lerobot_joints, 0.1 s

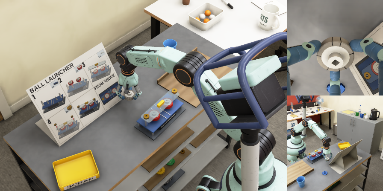R joints 11 37 68 3 64 -7, 582 -115 66, 0 1 -100, 100 -8 0, 49, tips 0 -32 146, 29 16 146, -29 16 146. Torso joints 149. Base. Camera -67 864 1367, 34 -58 -75, -87 -49 -2
{"j1.pos": 11.2, "j2.pos": 36.9, "j3.pos": 68.3, "j4.pos": 2.8, "j5.pos": 63.8, "j6.pos": -7.4, "grip.pos": 35, "thumb_x.pos": 0.0, "thumb_y.pos": -32.0, "thumb_z.pos": 145.7, "index_x.pos": 28.9, "index_y.pos": 16.5, "index_z.pos": 146.2, "middle_x.pos": -28.6, "middle_y.pos": 16.3, "middle_z.pos": 146.0, "t1.pos": 149.4, "forward.pos": 0.0, "left.pos": 0.0, "turn_left.pos": 0.0}

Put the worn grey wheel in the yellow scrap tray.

{"j1.pos": 7.5, "j2.pos": 34.1, "j3.pos": 68.1, "j4.pos": 1.8, "j5.pos": 66.8, "j6.pos": -5.3, "grip.pos": 25, "thumb_x.pos": 0.0, "thumb_y.pos": -17.0, "thumb_z.pos": 141.0, "index_x.pos": 9.6, "index_y.pos": 5.0, "index_z.pos": 138.5, "middle_x.pos": -9.6, "middle_y.pos": 5.6, "middle_z.pos": 138.4, "t1.pos": 149.4, "forward.pos": -0.1, "left.pos": 0.0, "turn_left.pos": 0.0}
